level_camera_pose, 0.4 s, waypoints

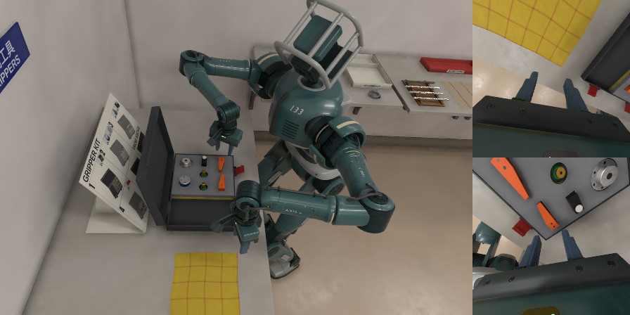R 33 890 918, -1 99 17, -93 -7 36, 40. L 88 847 502, 0 100 0, -29 0 96, 50. Base. Camera 999, 6 71 70, 100 -9 0
R508723479499599517407493536040 L522712376500600500471500596050 B500500500

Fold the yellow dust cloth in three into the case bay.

R510718477493600501429494570040
